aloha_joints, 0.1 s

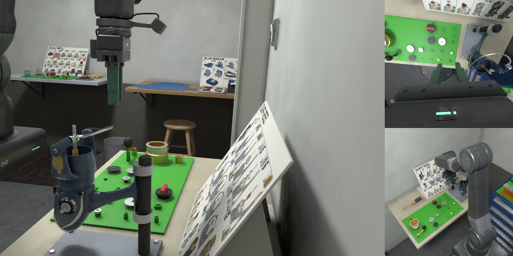R joints 9 27 89 -1 64 -21, 497 -140 264, 0 -1 -100, 20 -98 1, 32. Torso joints 471. Base. Camera 747 -768 373, -13 96 -25, 99 15 5
[0.163, 0.475, 1.554, -0.009, 1.113, -0.361, 0.29, 0.471, 0.000, 0.000, 0.000]

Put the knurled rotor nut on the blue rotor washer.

[0.047, 0.509, 1.593, -0.001, 1.035, -0.328, 0.34, 0.471, 0.000, 0.000, 0.000]
